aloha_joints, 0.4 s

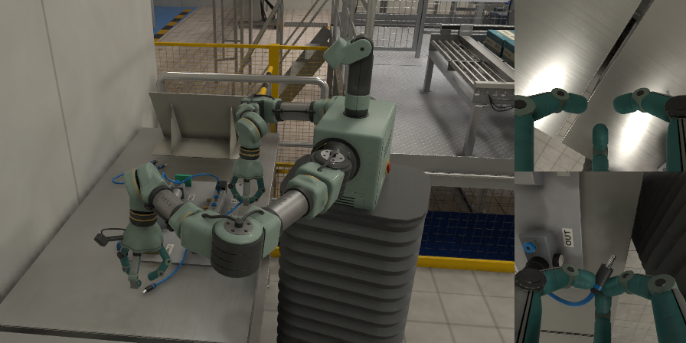R joints 82 9 -82 125 120 -113 -16, 322 54 129, 2 15 -99, -98 21 1, 7, tips 0 -14 133, 4 8 132, -8 8 131. L joints 100 81 -94 110 124 -120 -125, 395 515 164, 4 19 -98, 97 -23 0, 32, tips 0 24 133, 21 -12 133, -21 -12 133. Torso joints 436. Base. Camera -172 1264 912, 31 -83 -46, -93 -36 0
[1.748, 1.422, -1.648, 1.917, 2.156, -2.102, -2.177, 0.22, 0.000, 0.024, 0.133, 0.021, -0.012, 0.133, -0.021, -0.012, 0.133, 1.436, 0.157, -1.429, 2.183, 2.094, -1.981, -0.271, 0.05, 0.000, -0.014, 0.133, 0.004, 0.008, 0.132, -0.008, 0.008, 0.131, 0.436, 0.000, 0.000, 0.000]

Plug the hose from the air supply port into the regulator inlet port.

[1.627, 1.157, -1.727, 1.976, 1.950, -1.902, -2.055, 0.23, 0.000, 0.024, 0.133, 0.021, -0.012, 0.133, -0.021, -0.013, 0.133, 1.435, 0.156, -1.430, 2.184, 2.092, -1.981, -0.270, 0.04, 0.000, 0.005, 0.119, -0.013, -0.008, 0.111, 0.010, -0.006, 0.113, 0.437, 0.000, 0.000, 0.000]
